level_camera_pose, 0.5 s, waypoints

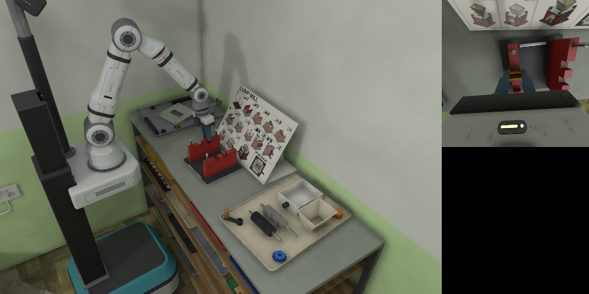R -64 903 1294, 14 99 -2, 56 -10 -82, 26. Base. Camera 1018, 0 60 80, 100 0 0
R484726573514599498556490418026 B500500500

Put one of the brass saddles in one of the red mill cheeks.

R485729573500600500557500418000
